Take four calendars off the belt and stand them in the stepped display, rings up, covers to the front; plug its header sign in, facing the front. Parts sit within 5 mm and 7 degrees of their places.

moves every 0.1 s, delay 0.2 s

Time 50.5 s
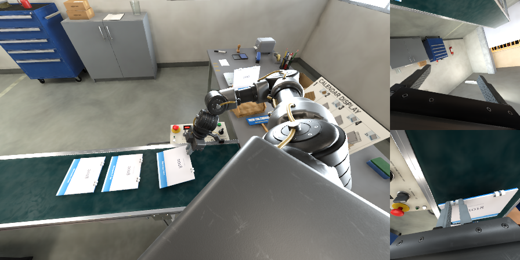C549 R491658353462592494522503403018e576574364 L361576286421522557441448438110e373607202 E454549

R553481513507482495500
R551482514507482495500
R548482516508482495500
R545482519509483495500
R543482521510484496500
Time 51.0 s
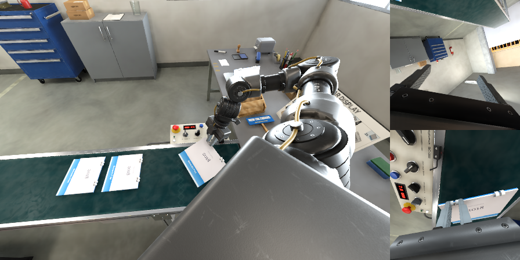C549 R519647359475597495553510416018e594560357 L361576286421522557441448438110e372607202 E454549

R541481524510484496500
R540480526510484496500
R539480528511484496500
R538481529512484496500e521485477
R534480530512484496500e518489479
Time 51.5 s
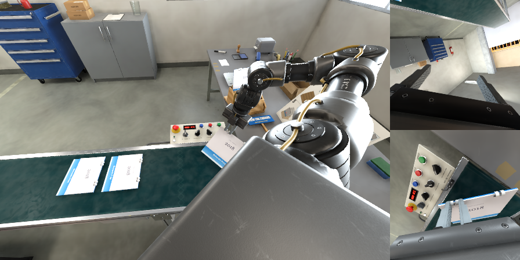C549 R539639369482598504574517435018e607549347 L361576286421522557441448438110e372607202 E454549

R531480531513485496500
R529481532513486496500
R527482534514486496500
R525480535514486496500
R524480536514486496500
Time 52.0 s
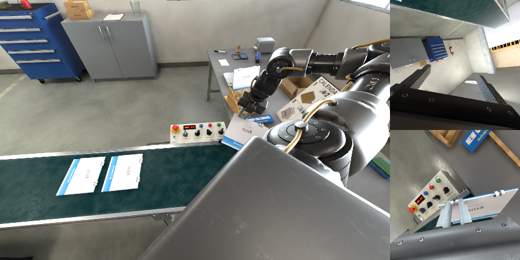C549 R556629384485597520590521462018e615542336 L361576286421522557441448438110e372607202 E454549

R522480537514487496500
R521481538515487495500
R519481539516488495500e506500491
R517481539516488495500
R514480540516489495500
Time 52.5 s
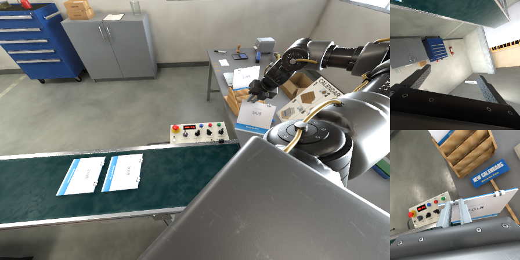C549 R570618404485590542598519494018e619538330 L361576286421522557441448438110e372607202 E454549

R513479540515489495500
R510480538515490495500
R509482536514491495500
R507485530512493496500
R505489525509495497500
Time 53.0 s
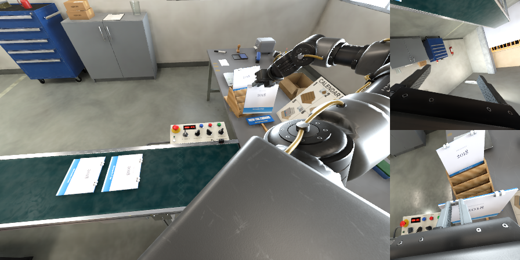C549 R578608424482577561598509517018e620539329 L361576286421522557441448438110e372607202 E454549

R502493517507496497500
R501495511
R501497505502499499500
hold
hold
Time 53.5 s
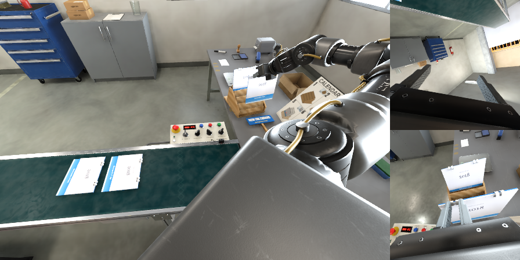C549 R580604435481569570596500527018e618540331 L361576286421522557441448438110e372607202 E454549

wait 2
R500500500500500501500
R500501502500500502500
R499503505499501503500
R497504509499501503500
R495504516499502503500
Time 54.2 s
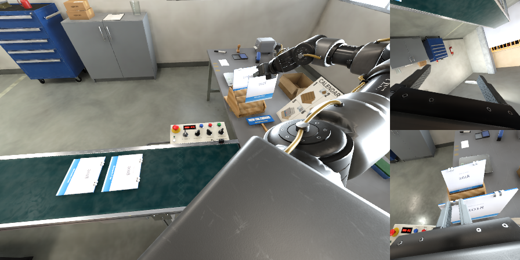C549 R581603436480568570596501527018e618540331 L361576286421522557441448438110e372607202 E454549

R493503522499501503500
R491501528
R490500531
R490499532
R490499532501501500500
